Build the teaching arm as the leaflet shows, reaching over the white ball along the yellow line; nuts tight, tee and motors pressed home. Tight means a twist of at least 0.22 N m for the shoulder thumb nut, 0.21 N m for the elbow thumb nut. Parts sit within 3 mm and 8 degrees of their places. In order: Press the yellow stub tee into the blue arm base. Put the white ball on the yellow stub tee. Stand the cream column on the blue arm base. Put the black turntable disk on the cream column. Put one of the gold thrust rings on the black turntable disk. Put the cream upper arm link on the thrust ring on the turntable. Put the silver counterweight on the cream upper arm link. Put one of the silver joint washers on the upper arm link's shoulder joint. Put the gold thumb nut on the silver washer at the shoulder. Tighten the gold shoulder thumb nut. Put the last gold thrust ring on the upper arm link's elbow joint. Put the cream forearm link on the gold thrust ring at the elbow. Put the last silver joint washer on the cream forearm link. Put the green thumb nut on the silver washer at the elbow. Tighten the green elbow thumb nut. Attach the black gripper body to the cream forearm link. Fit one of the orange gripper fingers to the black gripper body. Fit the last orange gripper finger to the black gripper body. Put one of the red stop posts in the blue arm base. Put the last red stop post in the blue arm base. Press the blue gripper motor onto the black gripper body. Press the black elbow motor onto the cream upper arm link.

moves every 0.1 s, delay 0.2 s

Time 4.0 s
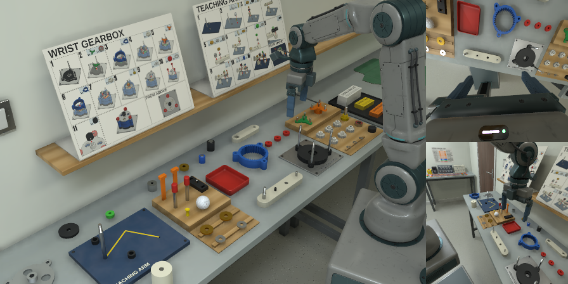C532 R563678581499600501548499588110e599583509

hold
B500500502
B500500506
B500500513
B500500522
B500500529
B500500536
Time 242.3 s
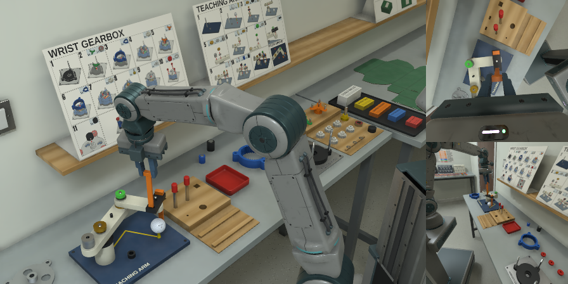C532 R454682501507598518596499470023e525612443

hold
hold
hold
hold
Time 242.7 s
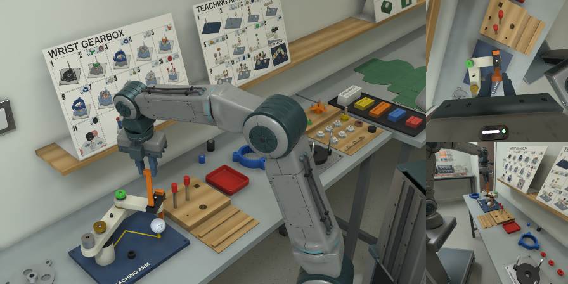C532 R454681501507598518596499470023e525612443

hold
hold
hold
hold
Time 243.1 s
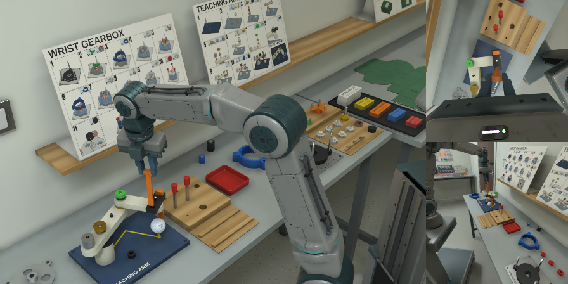C532 R454681501506598518596499470023e525612443

hold
hold
R501501500500499500500
R502501500500497500500
R501502499
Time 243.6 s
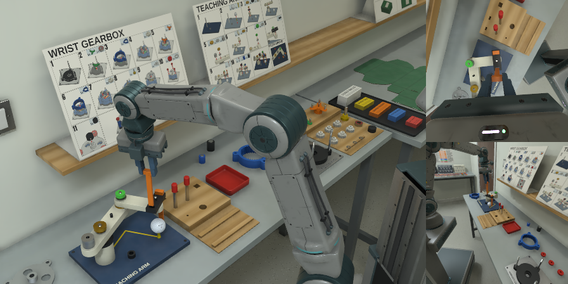C532 R454681501506598518596499471023e525612443

R500503499
R500506499
R501509500
hold
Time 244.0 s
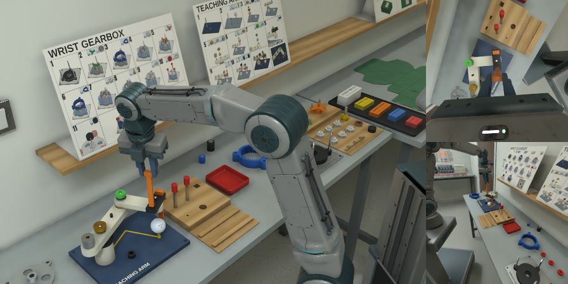C532 R455682501506598518596499473023e525612443

R500503500
hold
hold
hold
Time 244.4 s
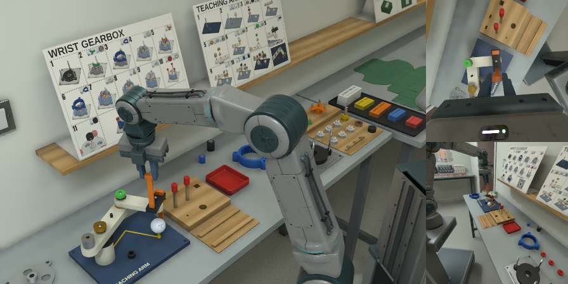C532 R455684501506598518596499473023e525612443

hold
R500510500
R500522500
R499536500
R499543499
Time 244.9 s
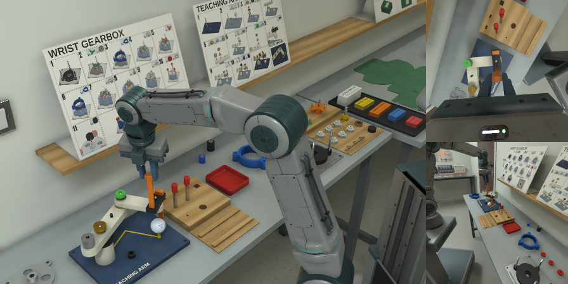C532 R455687501506598518596499473023e524612444

R500542499
R501536499
R501525500
R501517500
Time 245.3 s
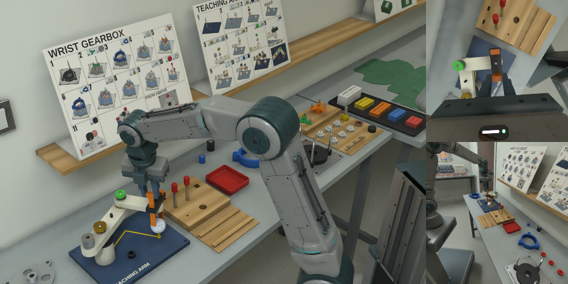C532 R455701501506598518596499473023e521613445

R501508500
hold
hold
hold
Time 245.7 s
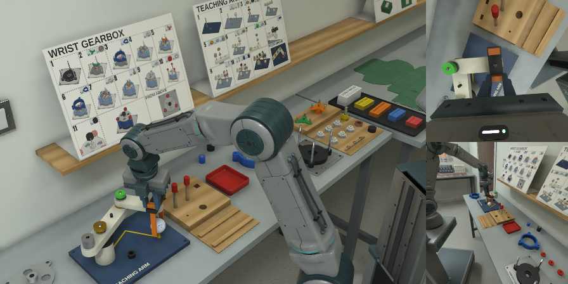C532 R455709501506598518596500473023e519614445

hold
hold
R500500500500500500500
hold
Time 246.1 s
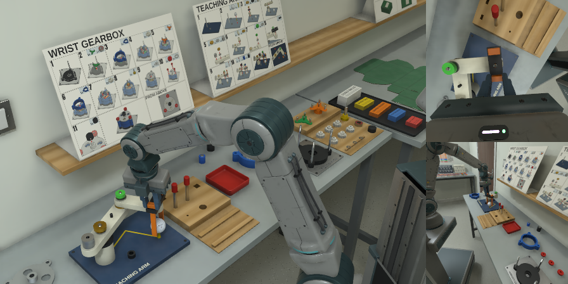C532 R455709501506598519596500473023e519614445

hold
hold
R500500500500500500515
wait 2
R500491500499500500500
R501481502
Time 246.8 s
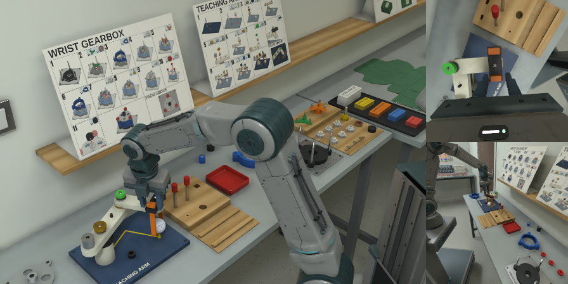C532 R455709501506598519596500473038e519614445

R504479518497500500500
R508487539495500501500
R514498555493501502500
R518506560493500502500
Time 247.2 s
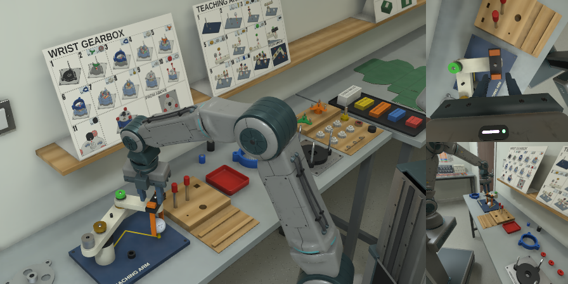C532 R456702505505599516596499473038e520615448

R520513557493500502500
R519518553493500502500
R515520539495500502500
R511520523497500501500
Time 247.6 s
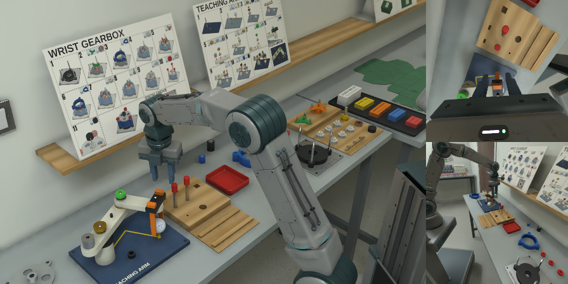C532 R462704525503600507596499473038e517619459

R505514509
hold
hold
R500500500500500500500
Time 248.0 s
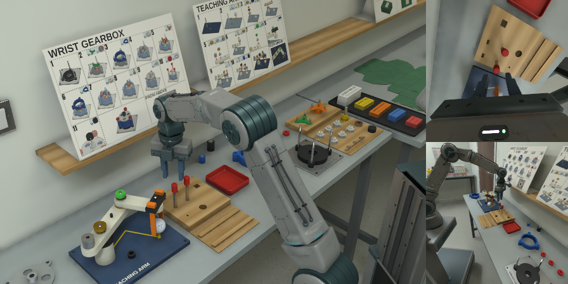C532 R467712537502600501596499473038e514624468

R500500500
hold
hold
R500510500
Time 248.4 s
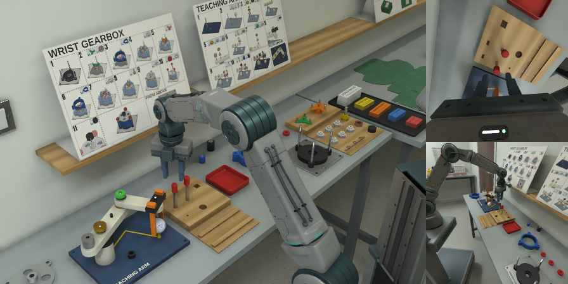C532 R467712537502600501596499473038e514624468

R499521501
R499528501
R500525501
R501515500
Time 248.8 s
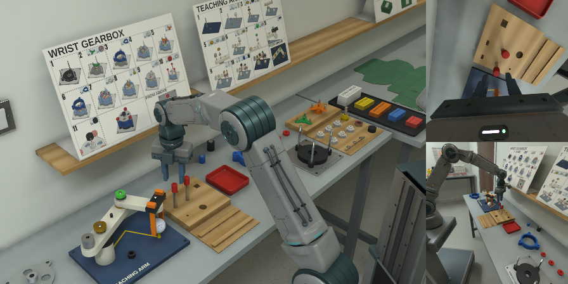C532 R467717537502600501596499473038e513626470

hold
hold
hold
R500500500500500501462
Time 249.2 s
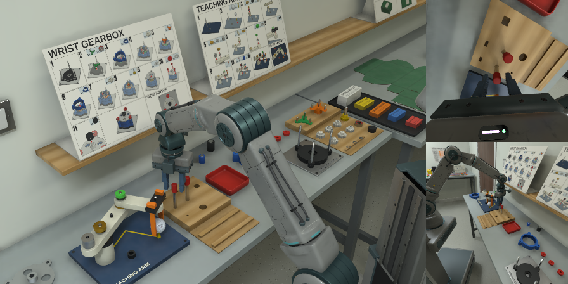C532 R467723537502600501596499473038e512627471

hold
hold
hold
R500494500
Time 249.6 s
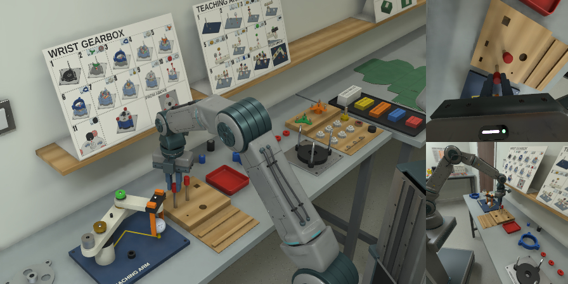C532 R467723537501600501596500473016e512627471

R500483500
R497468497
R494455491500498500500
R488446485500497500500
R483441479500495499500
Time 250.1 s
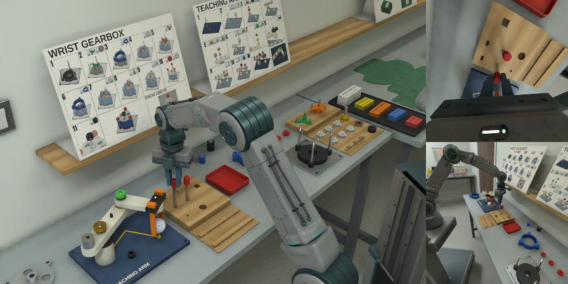C532 R466714537501600501596500473018e514624468

R478441474500495499500
R476443468500495500500
R475450461499495500500
R472461454499494500500
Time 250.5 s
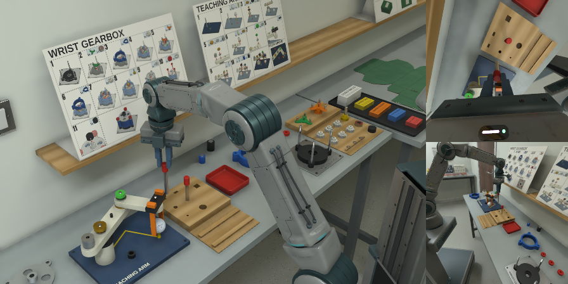C532 R460694529501600502598499479016e516620462

R471484450500494500500
R474512449500494500500e501494483
R480537453500494500500
R485551460500494500500
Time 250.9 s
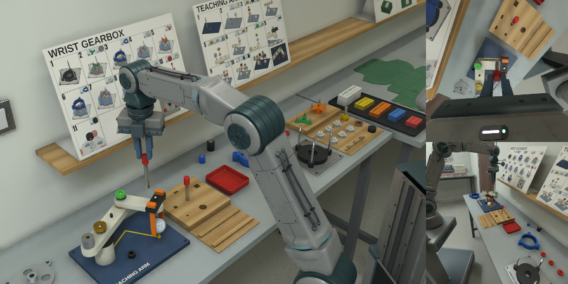C532 R448679509501600502599499487016e516617453

R488556466500494500500
R489557472500495500500
R491550479499496500500
R494539487
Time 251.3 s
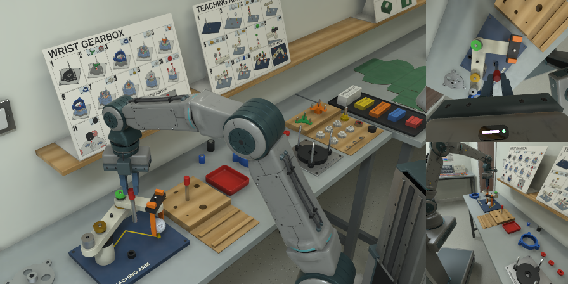C532 R442699493501600502600499496016e514617449

R498524494500499501500
R500511499
R500502500
hold
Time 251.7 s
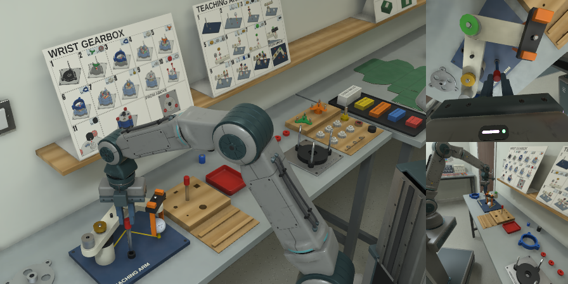C532 R440713489501600501600499498016e510619449

hold
hold
R500501501499500499500
R500504503
R500507503
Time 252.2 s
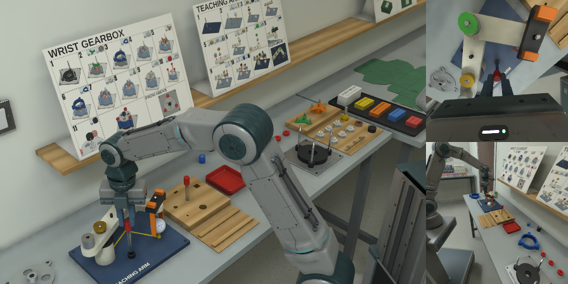C532 R440714489500600502600500498016e510619449

R500508501499500500500
R501511500
R500516500
R500517499
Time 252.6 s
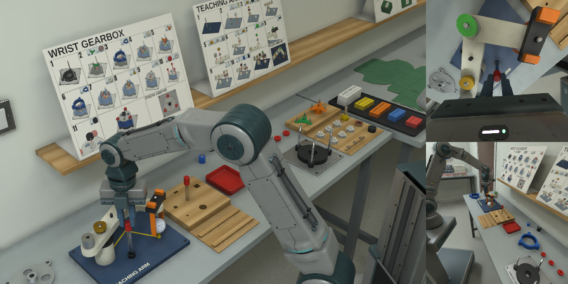C532 R440715490501600500600499498016e509620450

hold
hold
R501512500
hold
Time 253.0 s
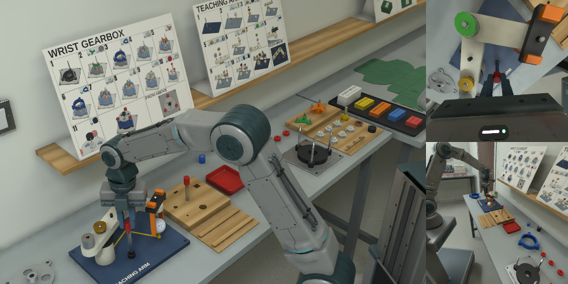C532 R439716489501600500600499498016e509620450

R500509500
R500505500
R500502499
hold
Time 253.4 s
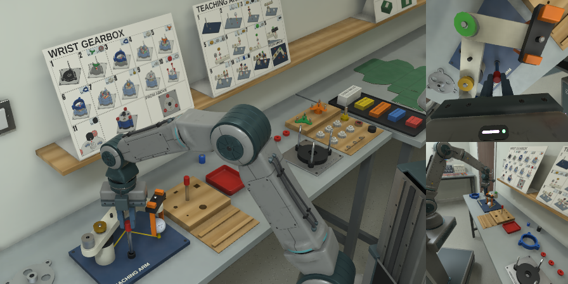C532 R440716489501600500600499498016e509620450

R501505498
R501509498
R501512498
R501512499
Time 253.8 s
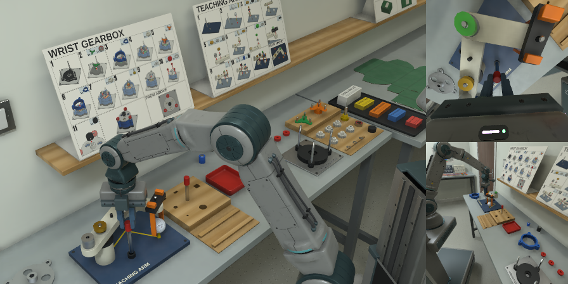C532 R440716489501600500600499498016e509620450

hold
hold
R501507500
R501503500
R501502501
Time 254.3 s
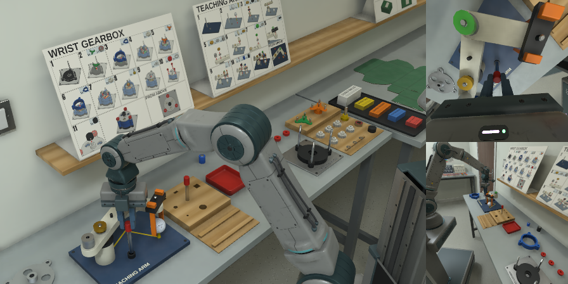C532 R440716489500600500600500498016e509620450

R501503502
R501507502
R501511502
R501512501
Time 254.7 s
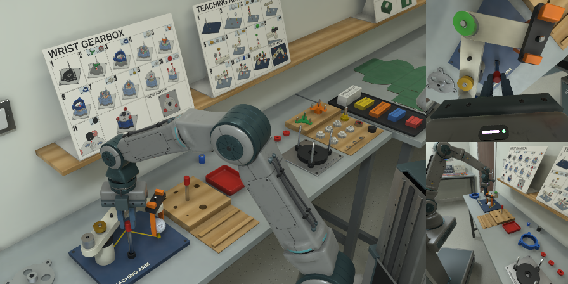C532 R440716489501600499600499498016e509620450

hold
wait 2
R501509500
R501507501
R501505500
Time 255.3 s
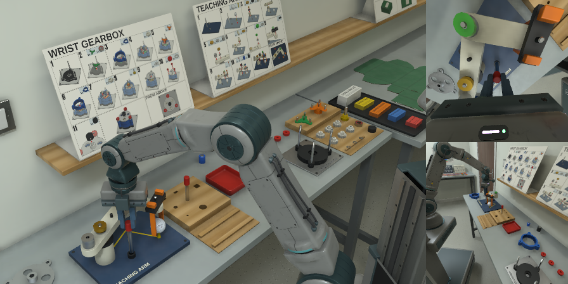C532 R440716489500600500600500498016e509620450

hold
R501504499
hold
R500504499
